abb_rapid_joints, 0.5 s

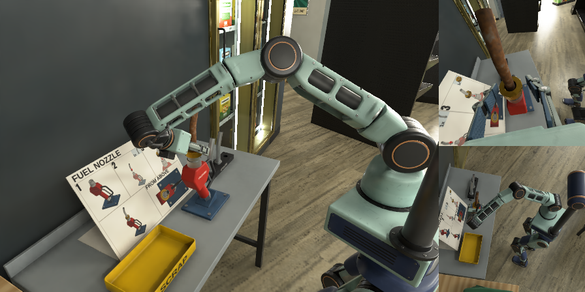R joints -34 55 31 70 113 -101 137, 519 276 282, 35 -73 -58, -90 -44 1, 73. Torso joints 380. Camera -152 719 720, 68 -56 -47, -64 -77 0
MoveAbsJ [-34.1,55.5,30.7,70.2,113.1,-101.3,136.7], vmax, fine, tool0;
g_MoveTo 72.7;
Set_torso [380.1];

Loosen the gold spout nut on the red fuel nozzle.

MoveAbsJ [-33.7,53.3,31.2,74.8,111.4,-98.3,136.5], vmax, fine, tool0;
g_MoveTo 39.7;
